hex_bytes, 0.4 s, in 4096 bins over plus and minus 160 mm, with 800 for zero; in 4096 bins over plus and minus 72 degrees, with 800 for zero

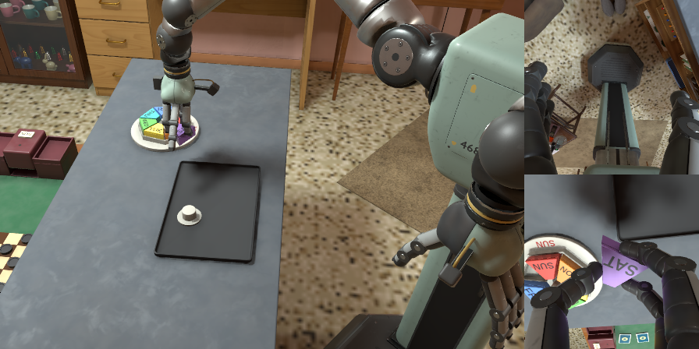R -172 720 981, 0 100 0, -10 0 -100, 104, tips 0 -18 145, 23 17 146, 0 103 128, -23 17 146. L 263 521 369, 0 100 0, -70 0 71, 126, tips 0 76 145, 23 -74 147, 0 -74 147, -23 -74 147. Base. Camera 836, 2 67 75, 100 -4 0

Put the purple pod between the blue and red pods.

7205B98058047FA5414D4800800800800800800800800800800800800800800800800800800000800800800800800800800800800800800800800800800
